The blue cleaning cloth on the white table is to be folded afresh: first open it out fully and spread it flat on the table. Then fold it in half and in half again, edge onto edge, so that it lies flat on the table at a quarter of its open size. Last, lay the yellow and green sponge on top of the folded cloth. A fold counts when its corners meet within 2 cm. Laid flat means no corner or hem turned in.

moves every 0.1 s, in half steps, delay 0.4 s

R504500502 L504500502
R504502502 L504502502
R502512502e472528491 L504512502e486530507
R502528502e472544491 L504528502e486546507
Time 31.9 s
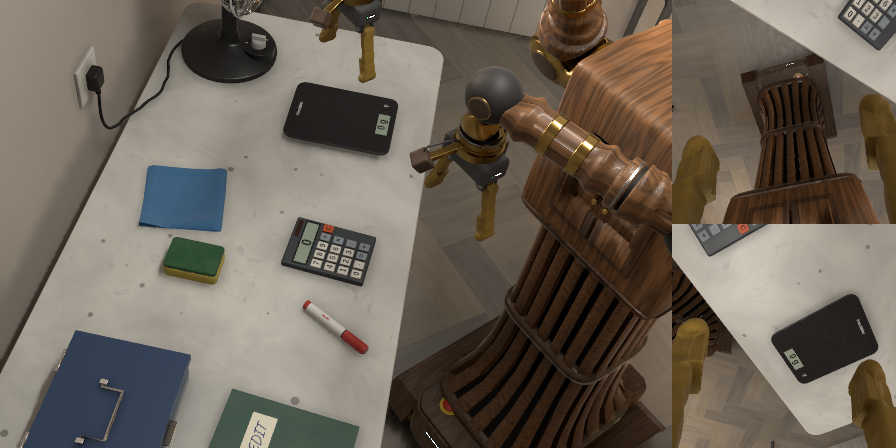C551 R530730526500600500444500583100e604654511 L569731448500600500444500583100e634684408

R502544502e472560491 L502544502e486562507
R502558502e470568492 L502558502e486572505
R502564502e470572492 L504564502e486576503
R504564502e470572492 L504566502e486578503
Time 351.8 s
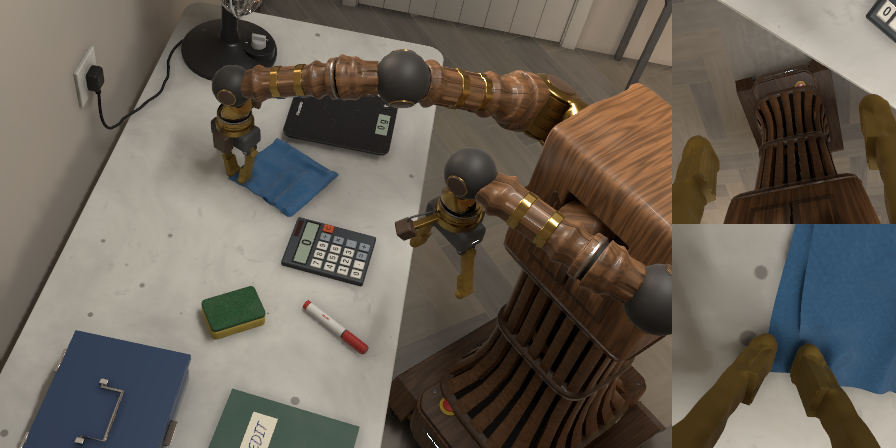C551 R486807528506600496578493438013e557730520 L569767448500600500444500583100e634720408

hold
hold
hold
R506496502498500500500
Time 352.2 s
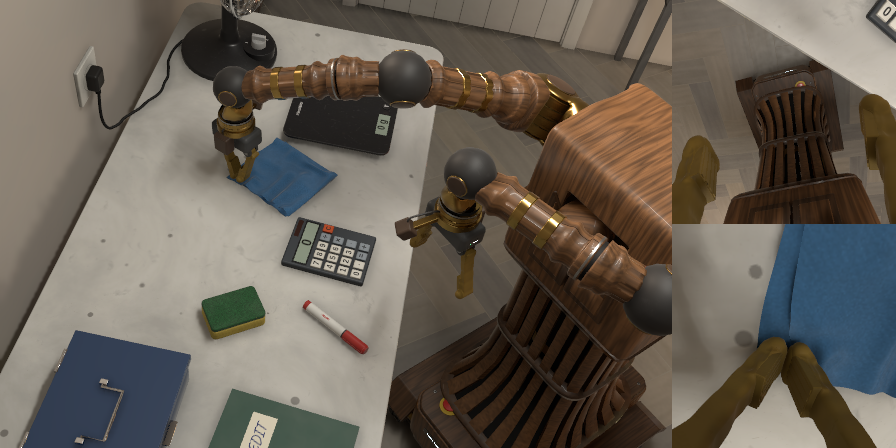C551 R486808528506600496578493438000e557729520 L569767448500600500444500583100e634720408

R504494502498500498512
R500494506496500496500
R496496508496500494500
hold
R502498506
hold
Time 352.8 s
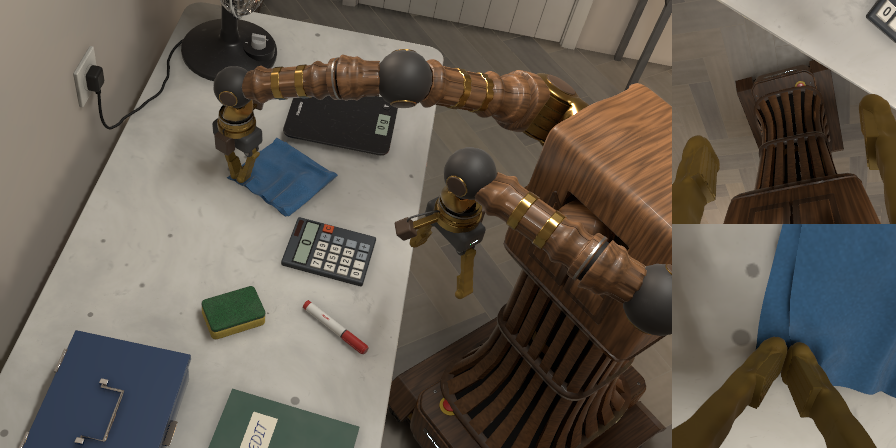C551 R486807528507600495578491438012e557729520 L569767448500600500444500583100e634720408

hold
hold
R506502502
R506504502
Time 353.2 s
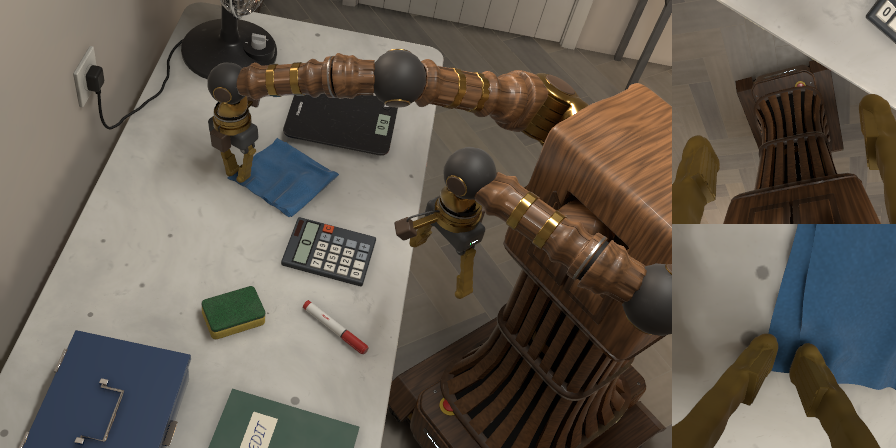C551 R485807528509599493577489438012e555731523 L569767448500600500444500583100e634720408

hold
hold
hold
hold
hold
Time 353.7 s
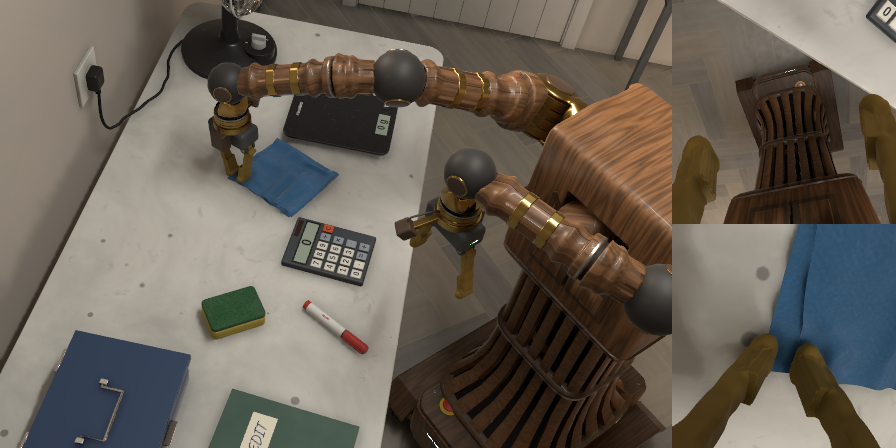C551 R485807528509599493578489438012e555732523 L569767448500600500444500583100e634720408

R506502502496500496500
R506502502494500492500
hold
hold
R508502500498500498500
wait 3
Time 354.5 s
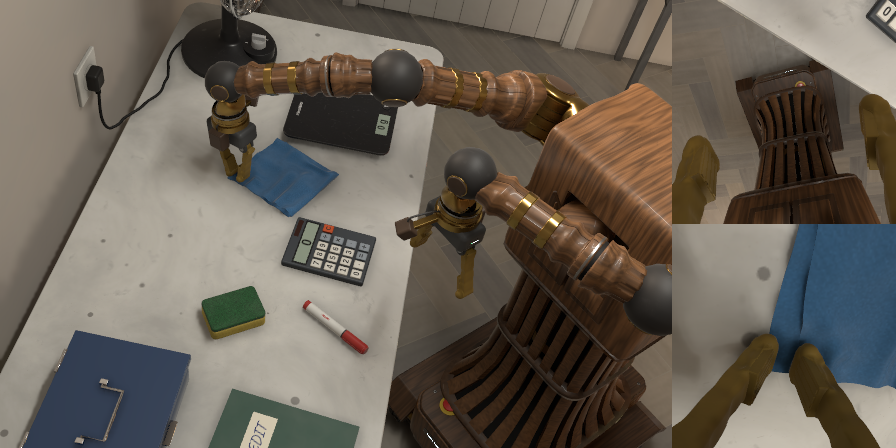C551 R485807528512599491577485438011e554734525 L570767448500600500444500583100e634720408

R508504500
R510504499498500498494
R512504497496500494494
R516506495494500492494
R514502495494500492495
hold
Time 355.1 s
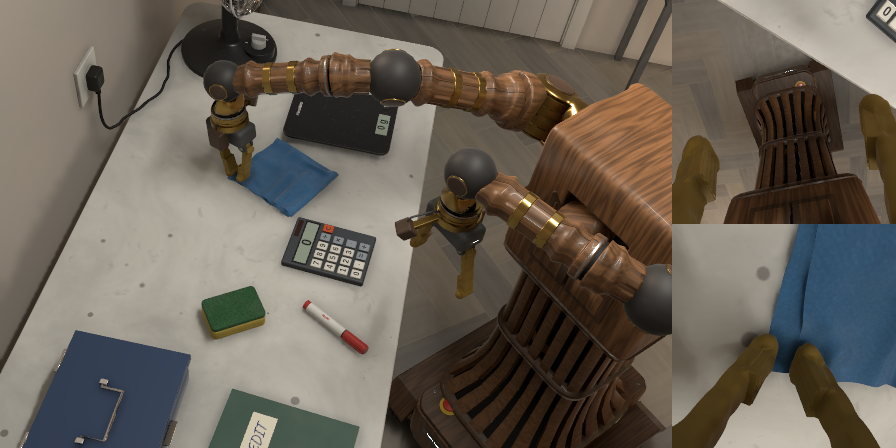C551 R485807528513599490577484438012e554734525 L570767448500600500444500583100e634720408

hold
hold
hold
hold
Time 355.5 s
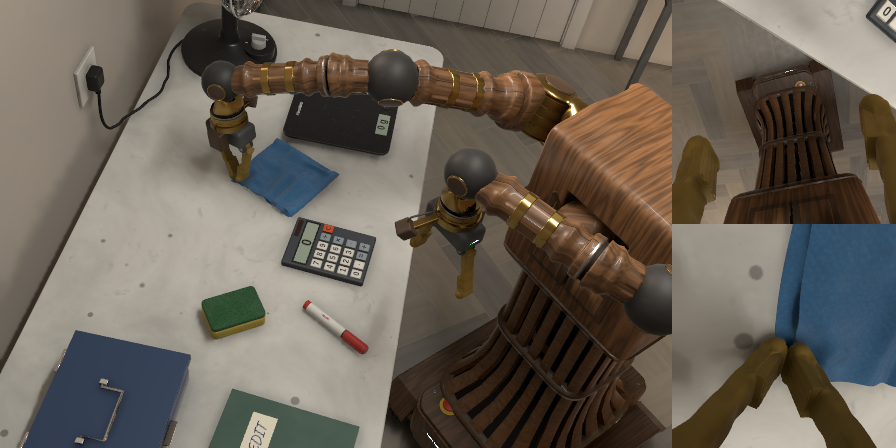C551 R486808528517598487576479439000e553736527 L569767448500600500444500583100e634720408

hold
R508498502500500502500
R508496502502500504500
R508490502504500506500
R508484500506500508500
R506478500509500510500
R504474502509500512512
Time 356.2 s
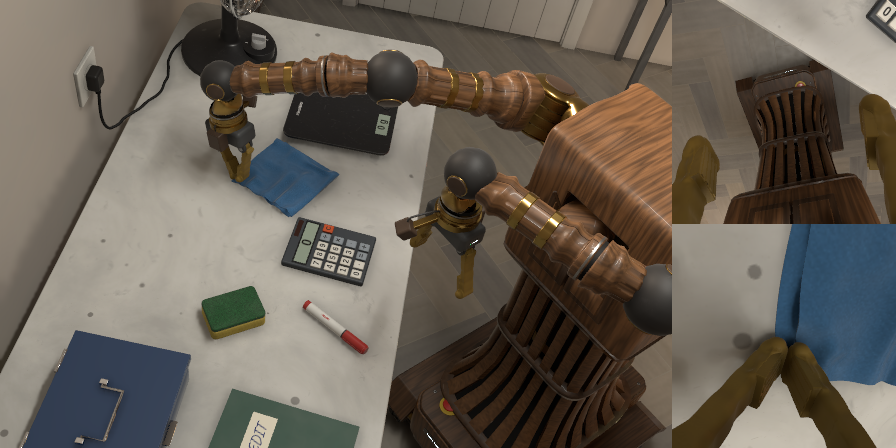C551 R486808528517598487576479439000e553735527 L569767448500600500444500583100e634720408

R502472504
R500474504
R502482504502500502500
hold
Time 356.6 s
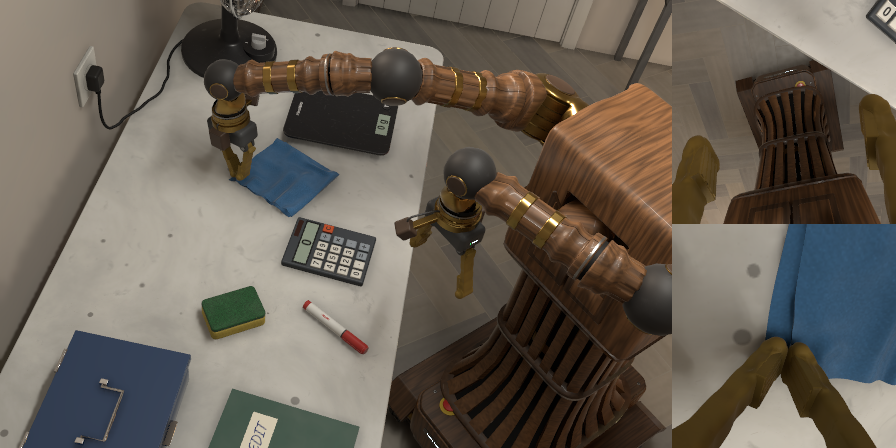C551 R486805528512599491577484438000e555731524 L569767448500600500444500583100e634720408

R506494502
hold
hold
hold
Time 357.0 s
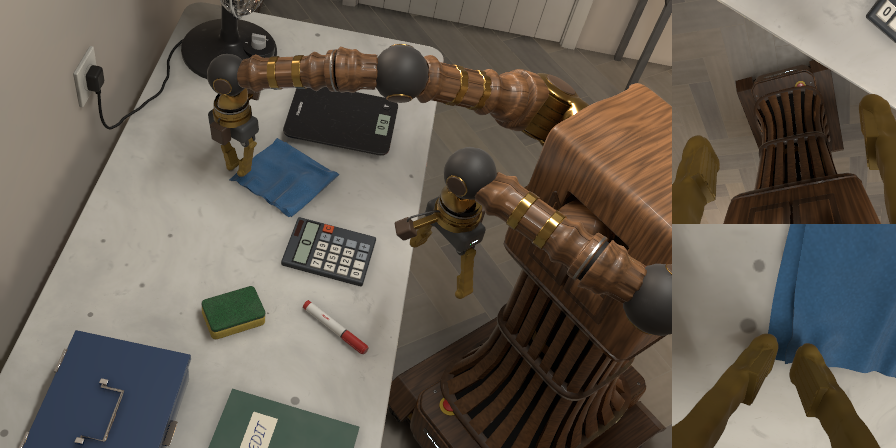C551 R486802528510599493577488438012e556729523 L569767448500600500444500583100e634720408

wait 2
R506510498500500502500
R508522496
R508528496
R508528498
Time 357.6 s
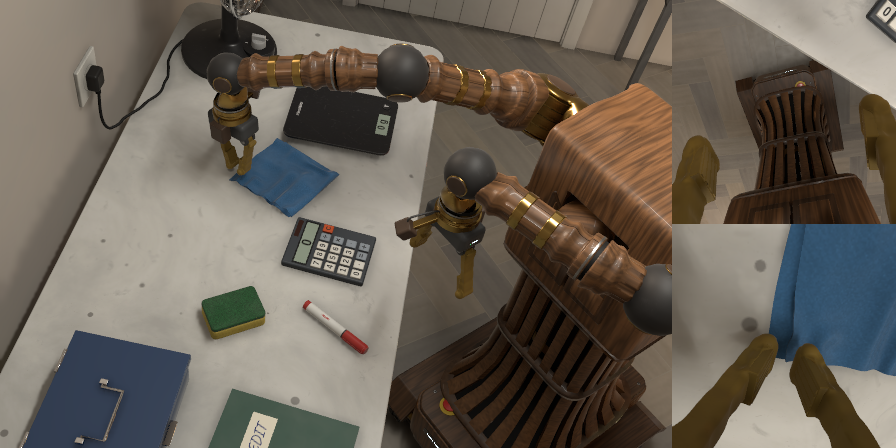C551 R486802528510599493577488438012e556729523 L569767448500600500444500583100e634720408

R506522500
R506518500
hold
R506504502500500502500
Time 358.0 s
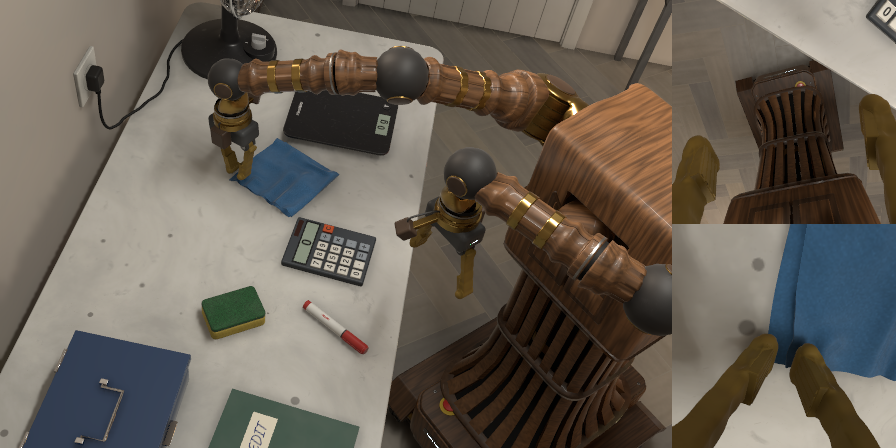C551 R486805527509599493577489438012e556730522 L569767448500600500444500583100e634720408

hold
hold
hold
hold
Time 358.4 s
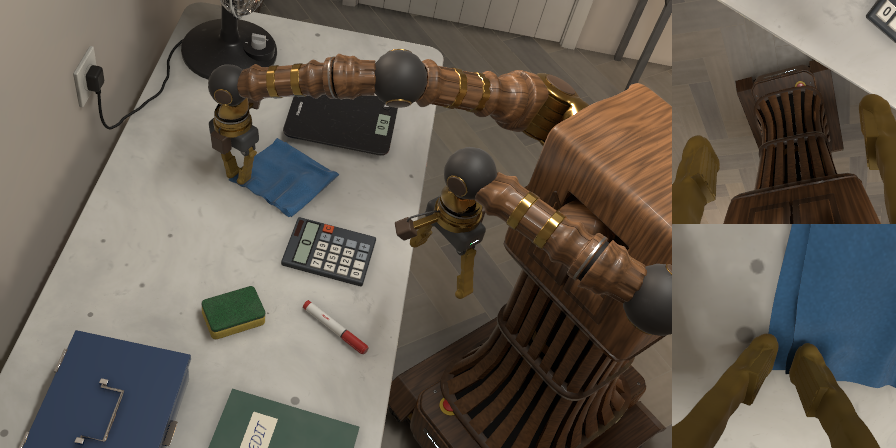C551 R486807527509599493578489438012e556731522 L570767448500600500444500583100e634720408

R506502502498500498500
R506502502496500496500
R506502500
R508504500498500496494
R512504497498500496494
R514506495498500496495
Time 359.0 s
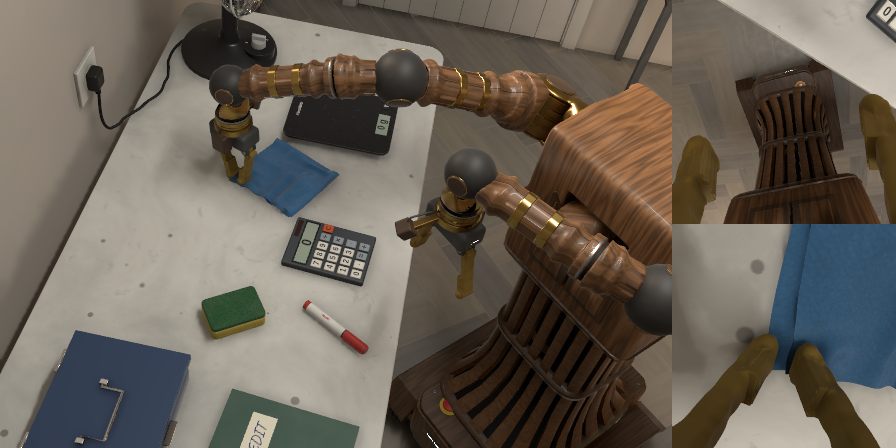C551 R486807527509599493578489438012e556731522 L570767448500600500444500583100e634720408

hold
R510502499498500498500
hold
hold
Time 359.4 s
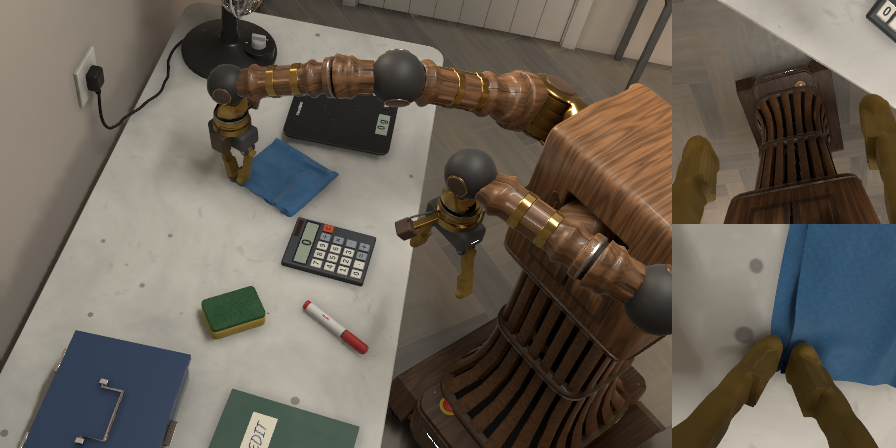C551 R486808527511599492577486438001e555732523 L569767448500600500444500583100e634720408

hold
hold
hold
R506500502
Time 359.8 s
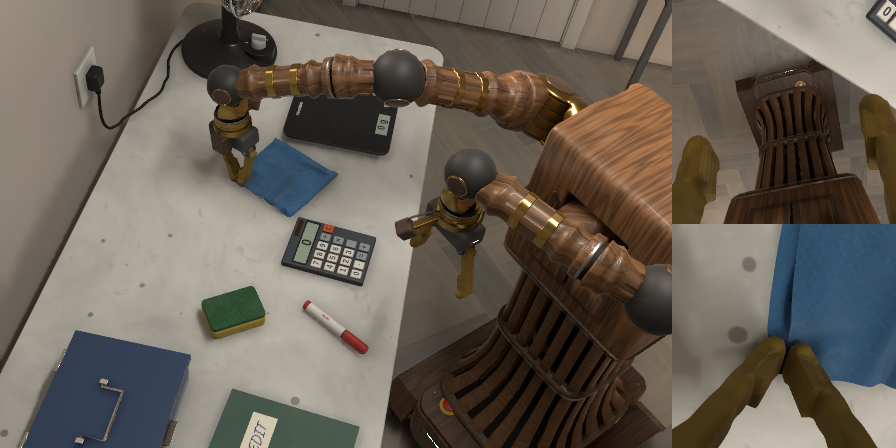C551 R487808526512599491577485438002e555732523 L569767448500600500444500583100e634720408

R506498502502500502500e490534495
R506494502502500504500e491530488
R508492500
R508492500502500504500
R506494500
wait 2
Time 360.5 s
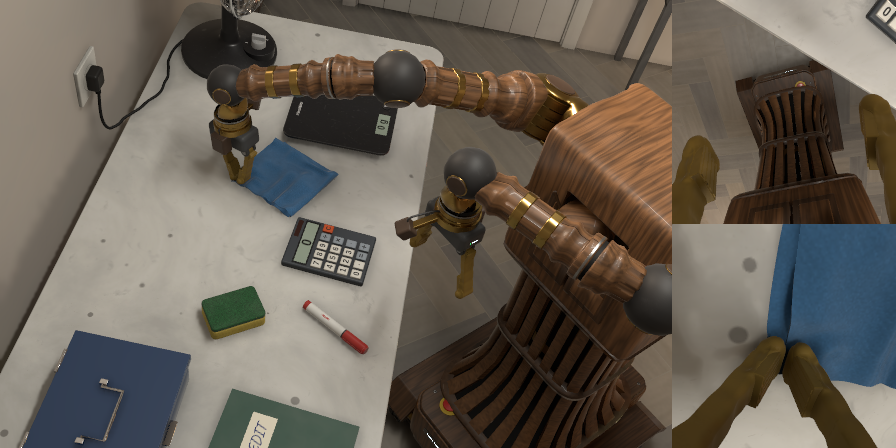C551 R487807526511599492577486438002e556731522 L569767448500600500444500583100e634720408

R504498504502500502500
R502498504502500502511
R500496506
R500494506
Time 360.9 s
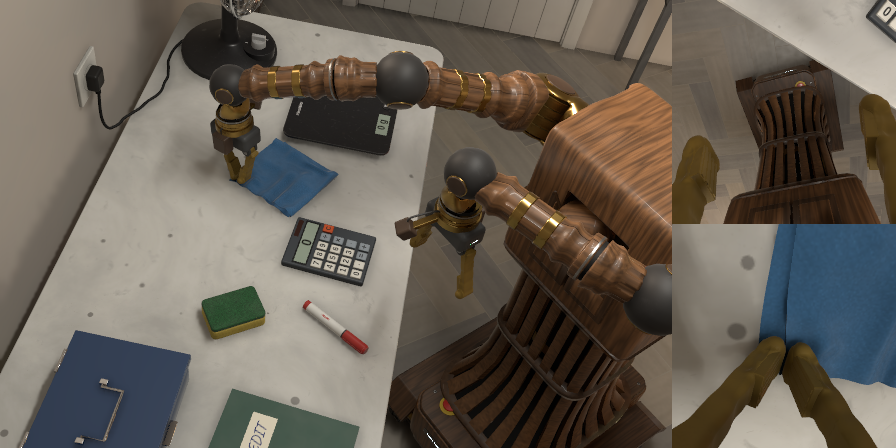C551 R487807526510599493578488438002e556731521 L569767448500600500444500583100e634720408

R500488506502500504500
R502482504
R504470500502500506500
R504464498502500506500
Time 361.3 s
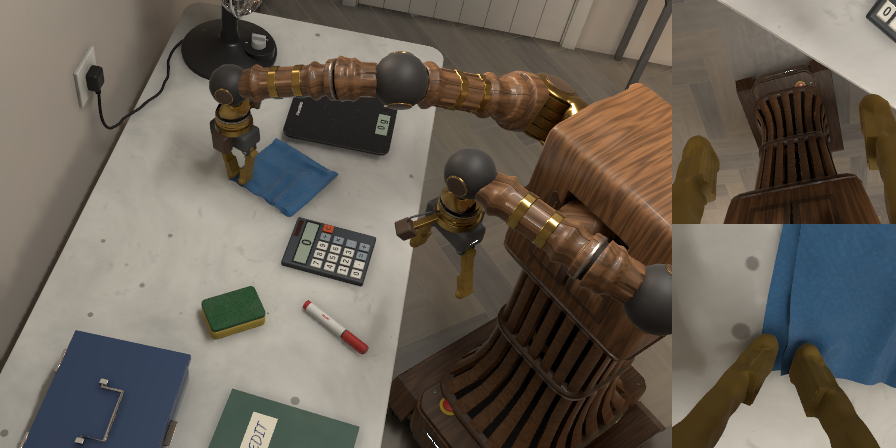C551 R486806527509599494578489438013e556731521 L569767448500600500444500583100e634720408

R504470498502500504500
hold
hold
hold
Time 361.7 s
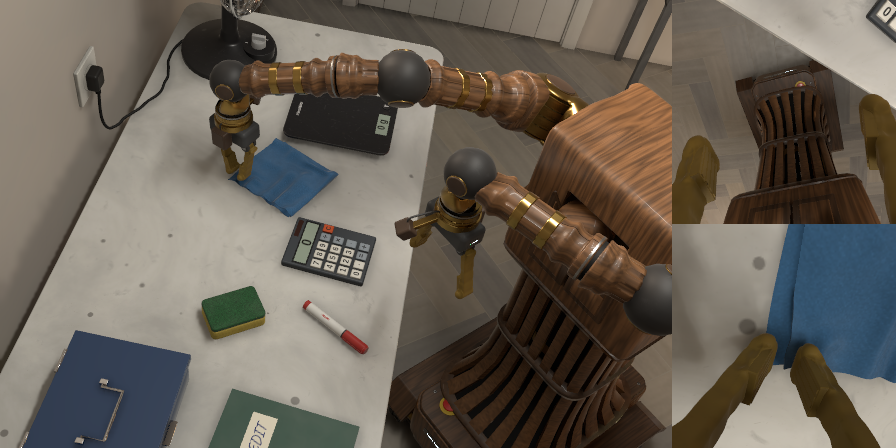C551 R486803527507600495578492438013e557728520 L569767448500600500444500583100e634720408

hold
R508510500498500496503
R512520499496500494500
R512532499494500494500
R510534499496500496500
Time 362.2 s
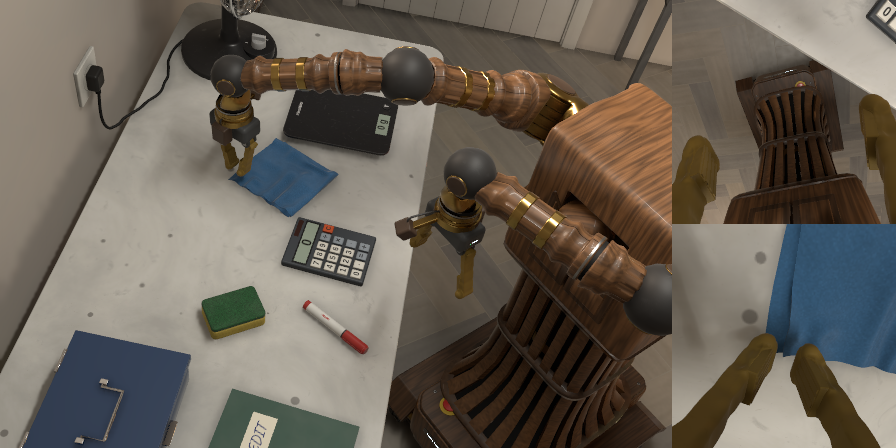C551 R485801527506600496578493438013e558727520 L569767448500600500444500583100e634720408

R508528500
R506520500
R506512500
hold
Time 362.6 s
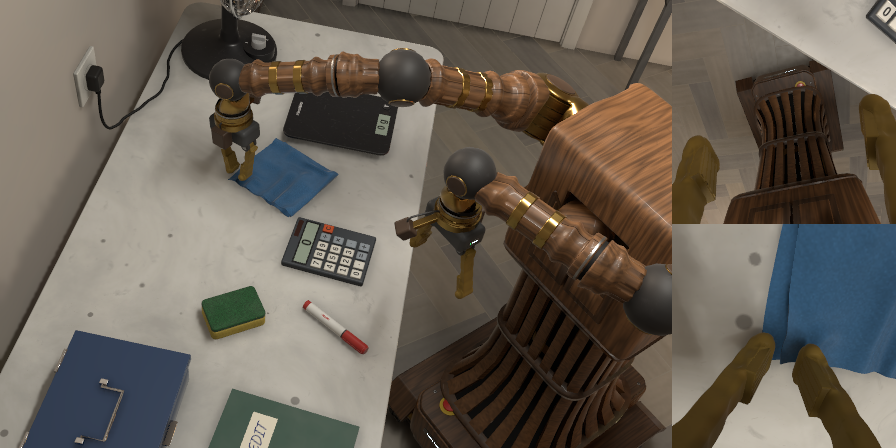C551 R486805526509599493578489438016e556730521 L569767448500600500444500583100e634720408

R506504502
hold
hold
hold
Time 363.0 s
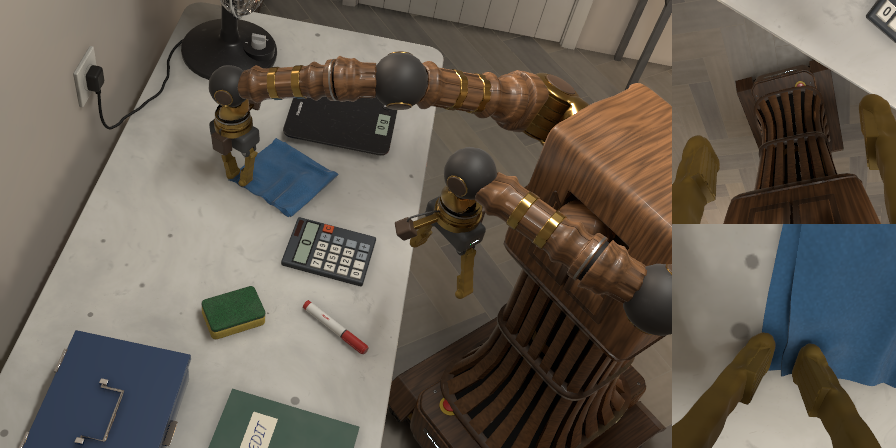C551 R486807526509599493578489438016e556731521 L570767448500600500444500583100e634720408

R508504500498500498492
R512506495496500496492
R516506493496500494493
hold
R512502497498500496495
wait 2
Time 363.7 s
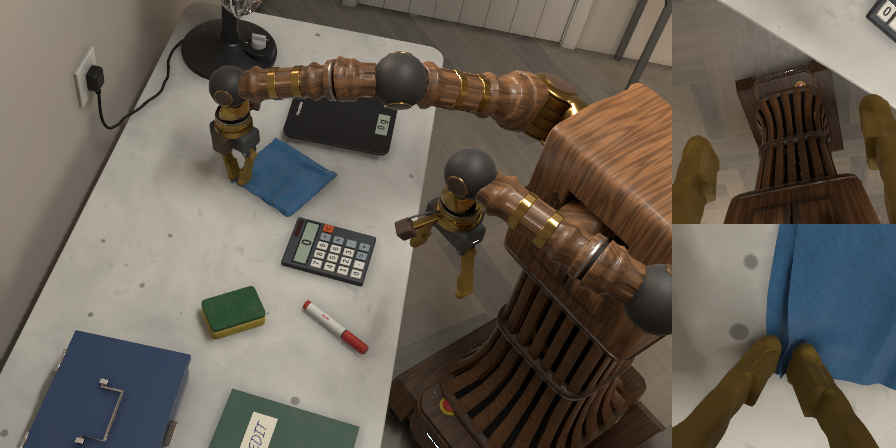C551 R487808526510599492578487438003e556731521 L569767448500600500444500583100e634720408

hold
hold
hold
hold
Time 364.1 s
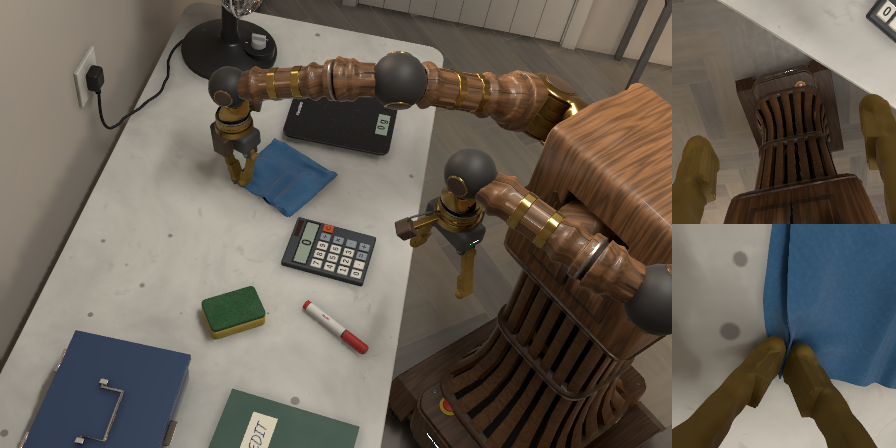C551 R487808525512599491577485438002e556732521 L569767448500600500444500583100e634720408

hold
R506500502500500502500
R506498502
R506496502502500504500
R504494502504500504511
R500492504504500506500
R498492506504500506500
R498486506504500506500
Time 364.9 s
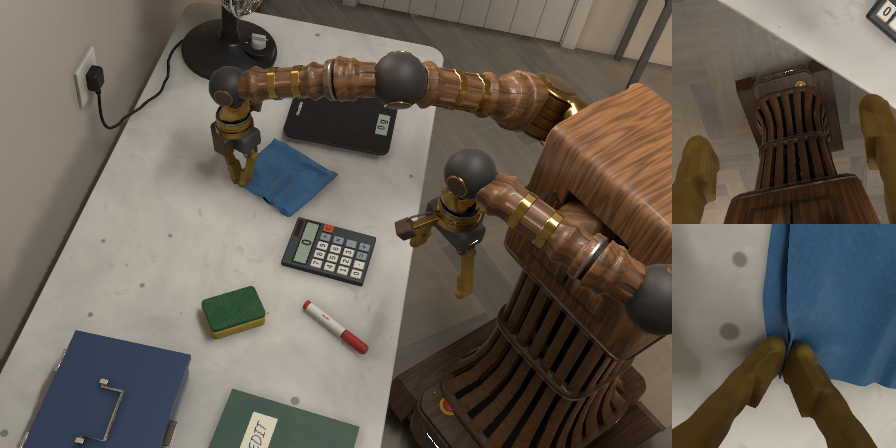C551 R487807525511599491577486438002e556731521 L569767448500600500444500583100e634720408

R500478504504500506512
R502468502
R504462500502500504500
R504470500502500504500
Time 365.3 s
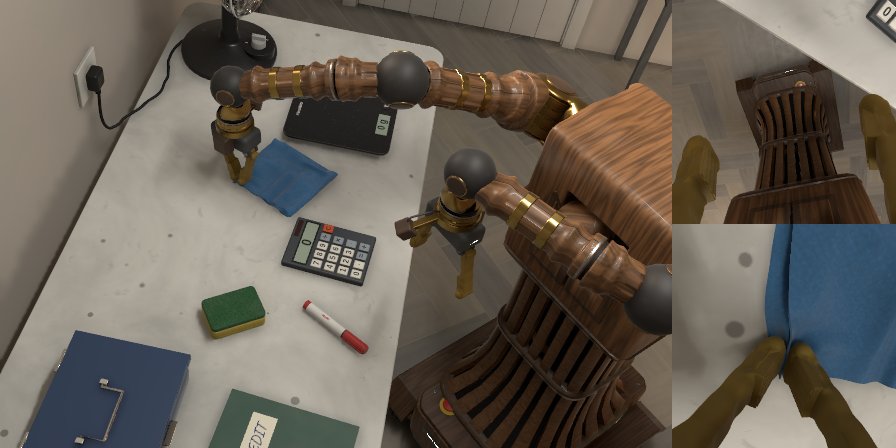C551 R487806526509599494578489438007e557730520 L569767448500600500444500583100e634720408

hold
hold
hold
hold
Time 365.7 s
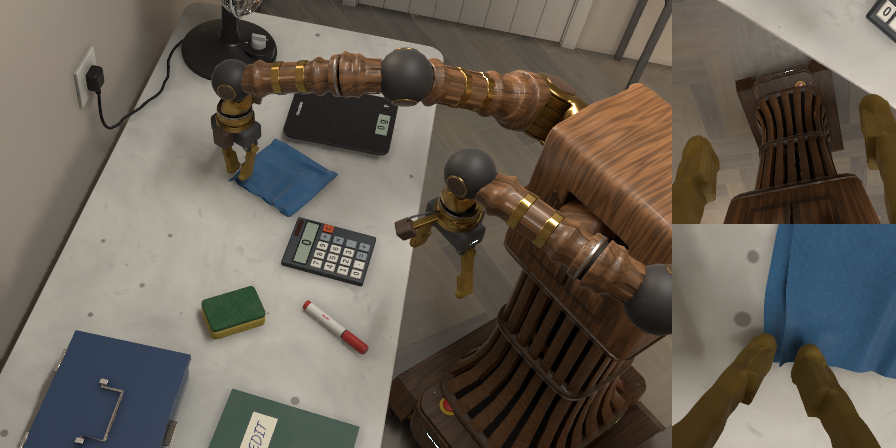C551 R486801526506600495578492438014e558727519 L569767448500600500444500583100e634720408

R506498500516488495508
R508500498530476490517
R508500496541466488500
R510500495545464488510
R510498497547462488500
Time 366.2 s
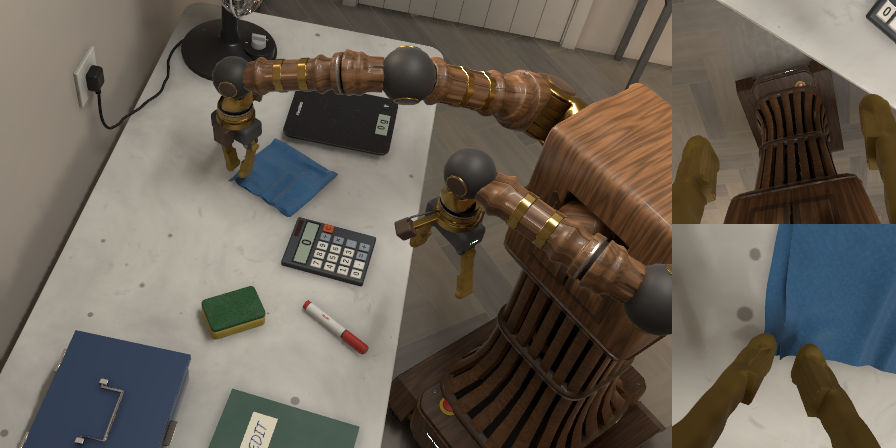C551 R486801526506600496578493438014e558727519 L569767448500600500444500583100e634720408

R510500497547462488509
R510498497547462488500
R512498497547462488509
R512498499547462486500
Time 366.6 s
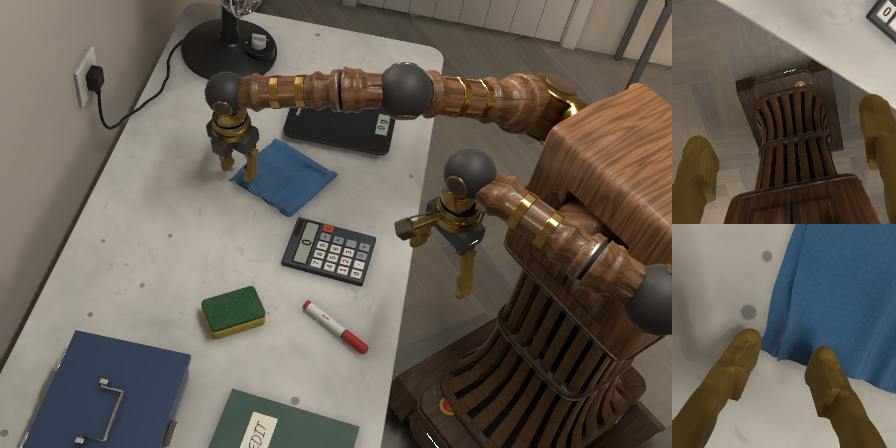C551 R486801525511598519588500452039e558735512 L569767448500600500444500583100e634720408

R512498499549462485509
R512498499549462485500
R514496499545464488500
R516496501532474492500
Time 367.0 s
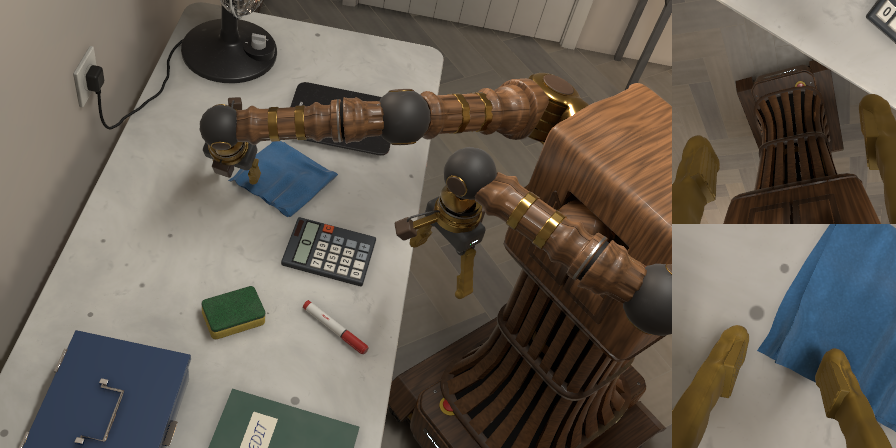C551 R486800524510588547596503472056e558743506 L569767448500600500444500583100e634720408

hold
hold
R514498505502498500500
hold
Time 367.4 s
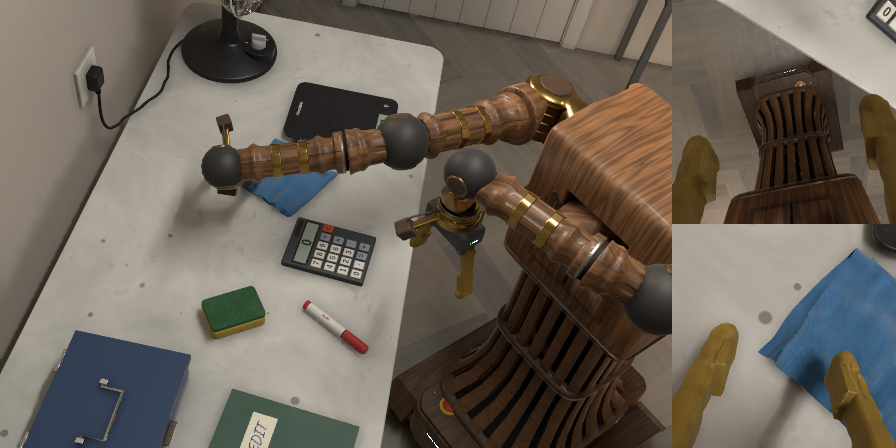C551 R485800523504570571600500495064e559750500 L569767448500600500444500583100e634720408

hold
hold
R516500507484514505490
R514500509468526510481
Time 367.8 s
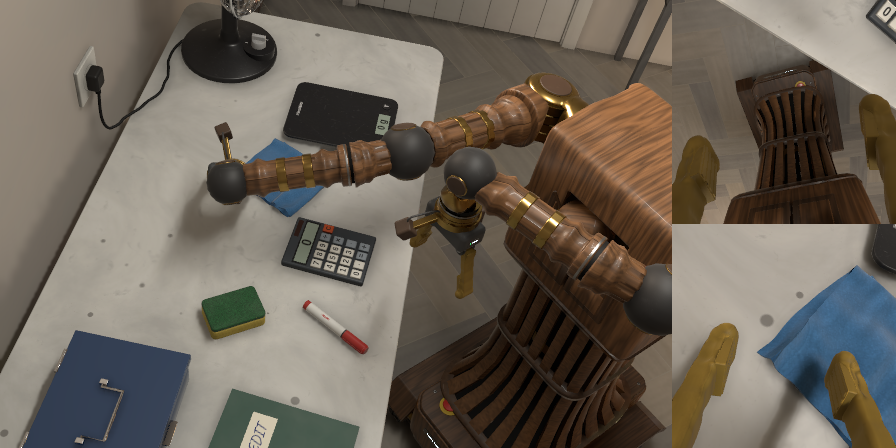C551 R485800523502568573600499497064e560751499 L569767448500600500444500583100e634720408

R514500509455536514500
R512498507449540517489
R512498505447540519500
R510498505447540519489
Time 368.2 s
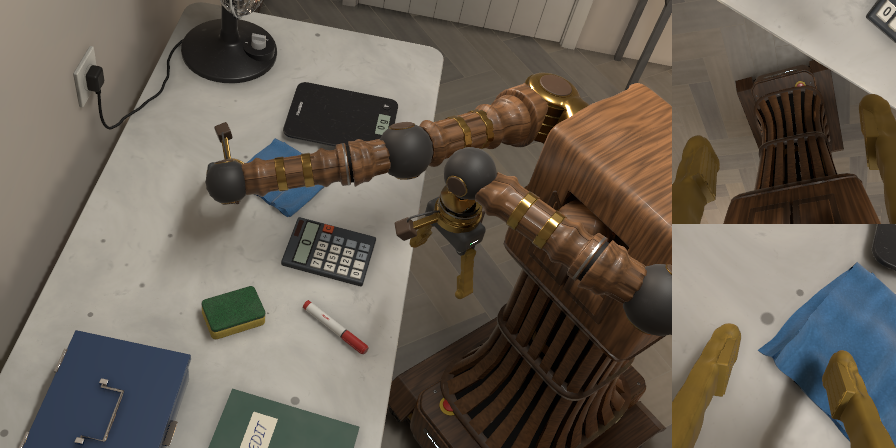C551 R485800523505572569600501492047e559750502 L569767448500600500444500583100e634720408

R510498503447540519500
R508498500447540517490
R506498500447542517500
R504500500449540517495
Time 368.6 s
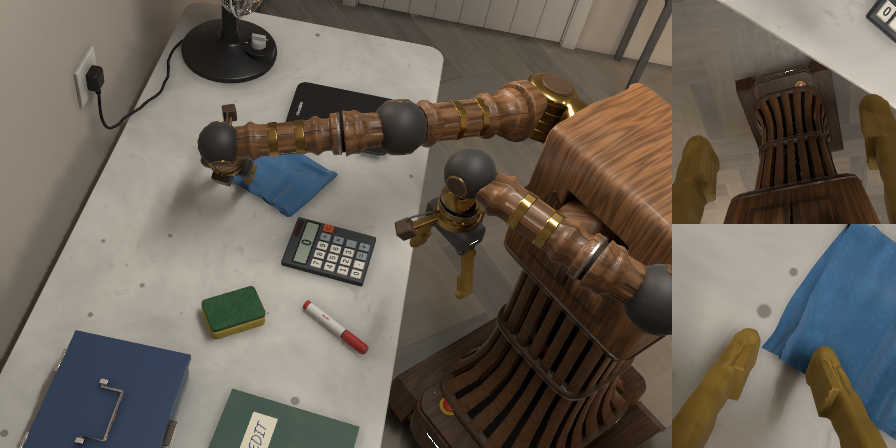C551 R485800524510589544595505469027e557742508 L569767448500600500444500583100e634720408

R504504502457534514500
R502508502467526512500
R502514502478516507500
R504518502
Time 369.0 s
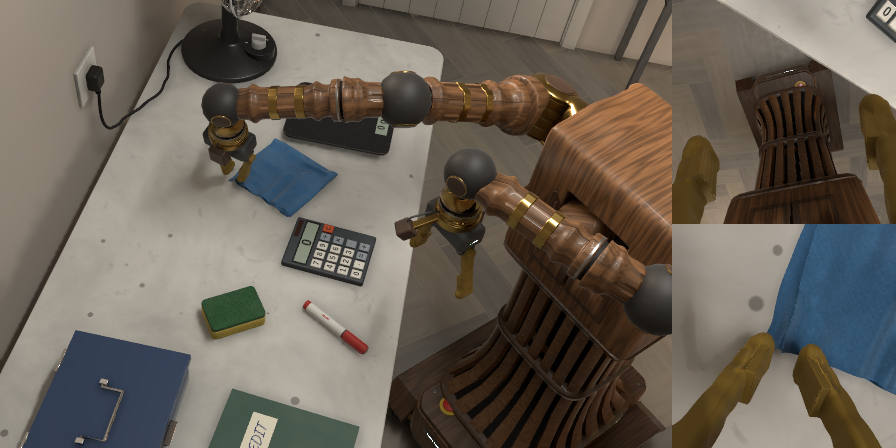C551 R485800524507599510583500445012e558732514 L569767448500600500444500583100e634720408

R506514502
R506508502
hold
hold
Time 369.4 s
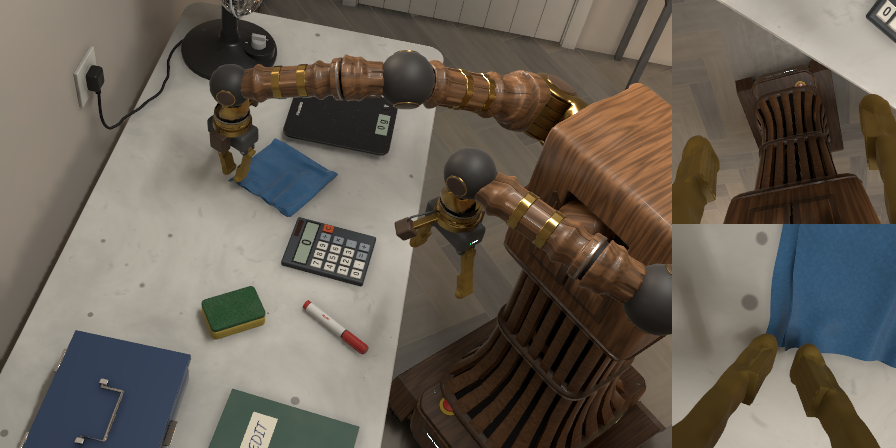C551 R484803524503600498578496438012e558728518 L569767448500600500444500583100e634720408

hold
R506508502
R506516502
R506520502e482550495
R506520502e482548497
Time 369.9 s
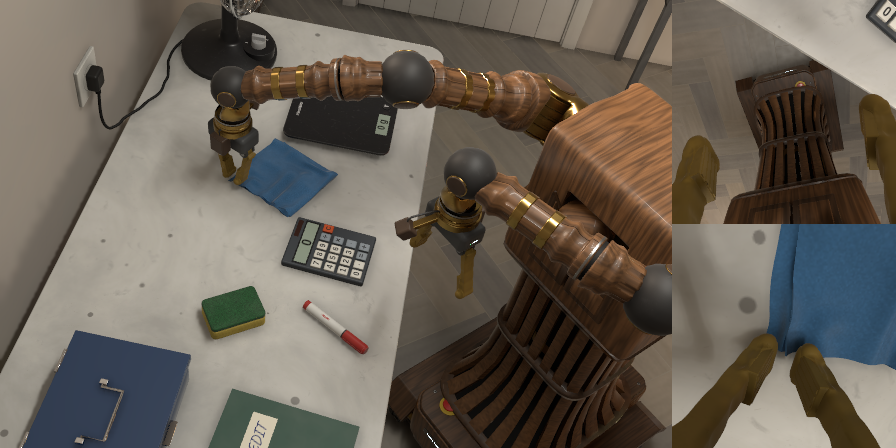C551 R484803524503600498578496438012e558728518 L569767448500600500444500583100e634720408

R506514502
R504508500
hold
hold
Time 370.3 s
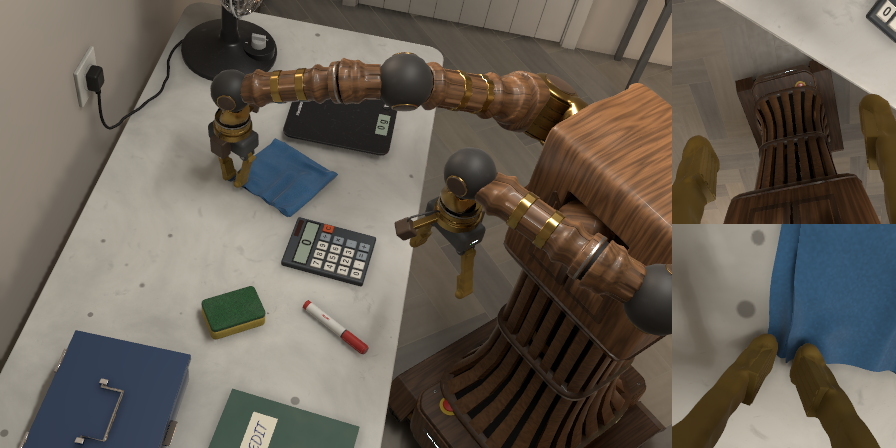C551 R484806524504600498578496438012e557730517 L569767448500600500444500583100e634720408

R506502502
hold
hold
hold
hold
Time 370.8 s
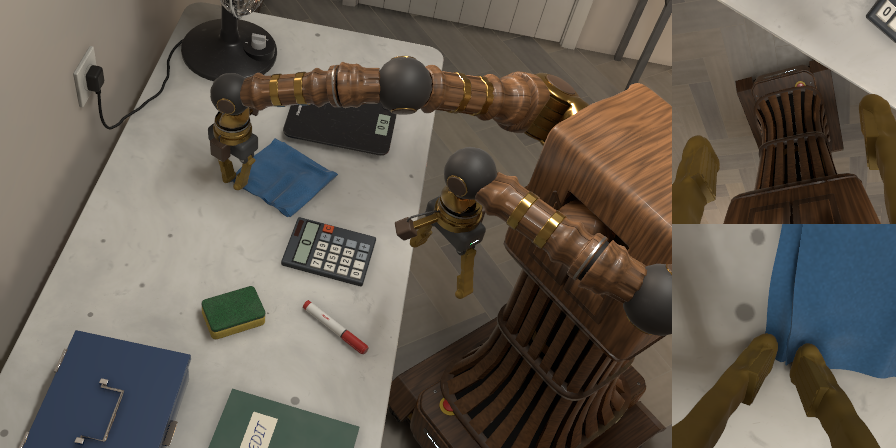C551 R484807524503600498578496438012e557731517 L569767448500600500444500583100e634720408

R508502500500500500494
R510502497500500500494
R512502495498500498500
R512502495498500498495
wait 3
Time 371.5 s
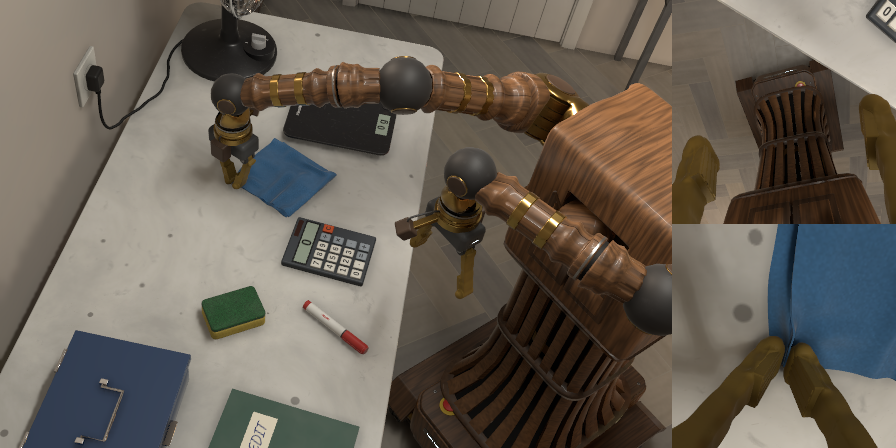C551 R485808524504600498578496438003e557730517 L569767448500600500444500583100e634720408

hold
hold
R506496502
R508490502
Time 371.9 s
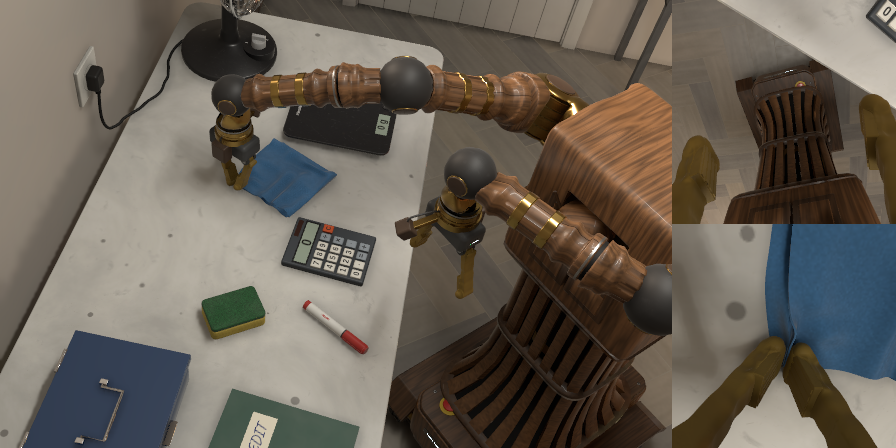C551 R485808523504600497578495438002e557730517 L569767448500600500444500583100e634720408

R512482499
R516476497
R522474497
R528474497
R532476498
R536478496
R528484499
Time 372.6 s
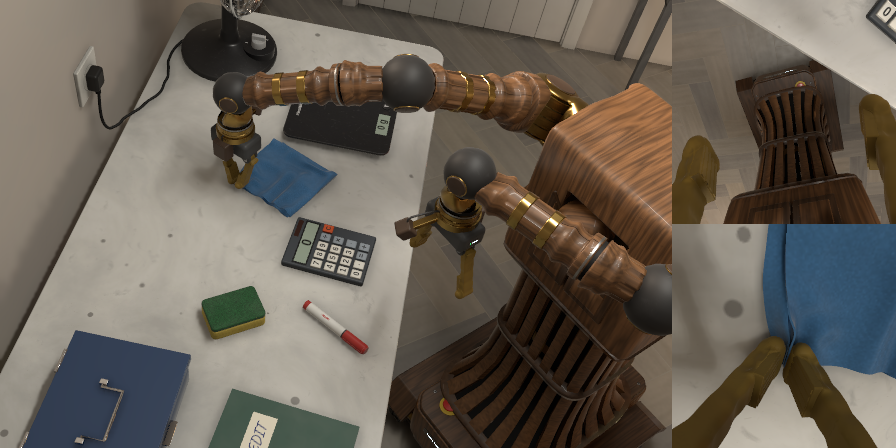C551 R486805522504600497578495438002e559727516 L569767448500600500444500583100e634720408

hold
hold
hold
hold
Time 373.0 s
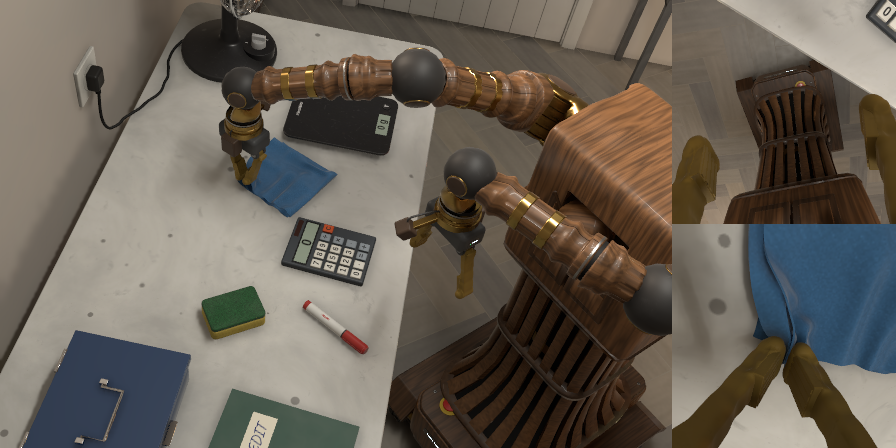C551 R491802522504600497578495438002e563722514 L569767448500600500444500583100e634720408

R500510504
R494520508
R491528510
R491526510
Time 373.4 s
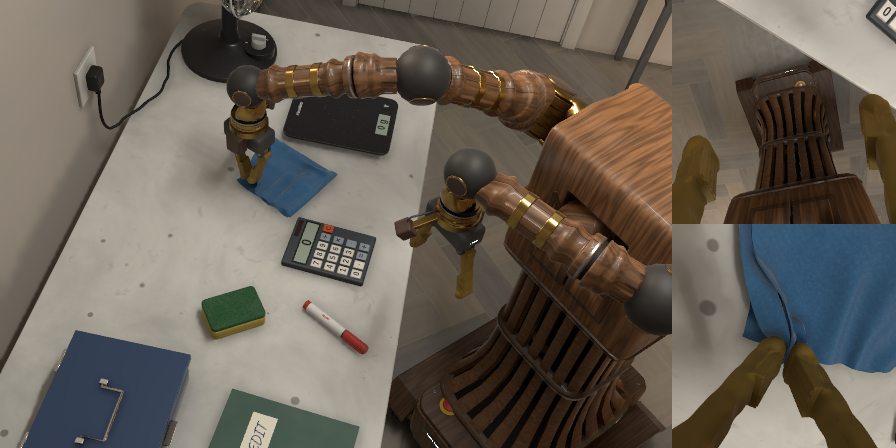C551 R492801522505600497578495438002e563721514 L569767448500600500444500583100e634720408

R494518508
R496512506500500502511
R496506508
R496502508
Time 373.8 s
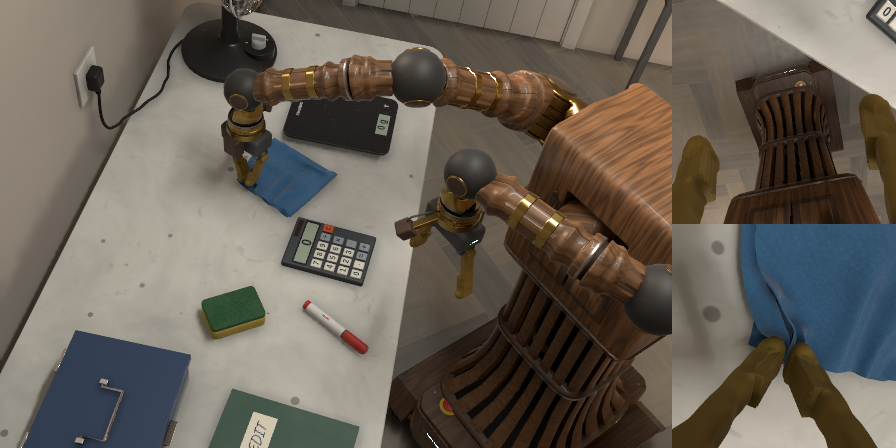C551 R490805523505600497578494438002e561724515 L569767448500600500444500583100e634720408

R496500508500500500500
R500498506
R502488504
R504474502500500500517
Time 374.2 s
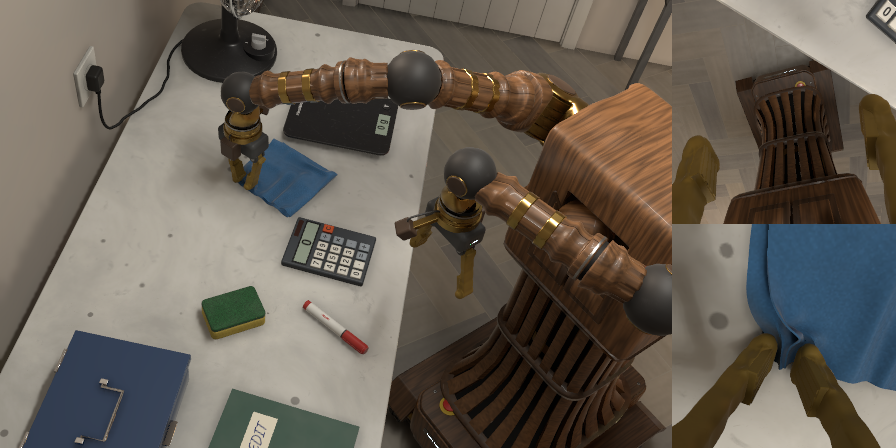C551 R488806524504600497578495438013e560726516 L569767448500600500444500583100e634720408

R504456502
R506446500
R506456500
hold
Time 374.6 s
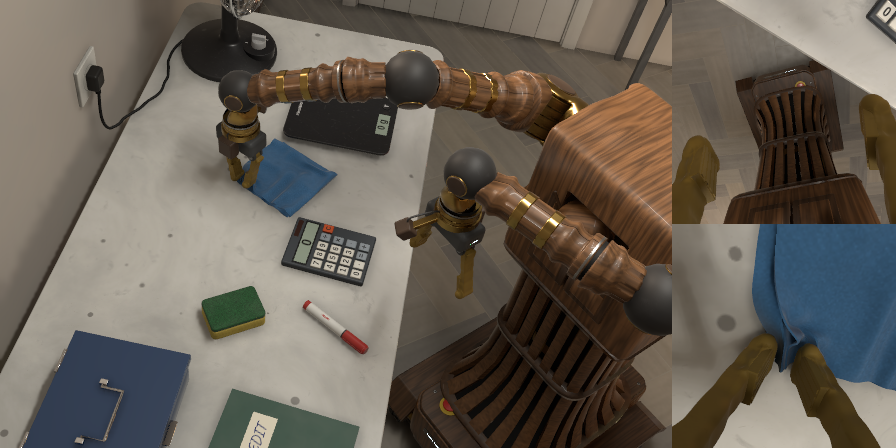C551 R488804525505600497578495438019e560726516 L569767448500600500444500583100e634720408

R504490502
hold
hold
hold
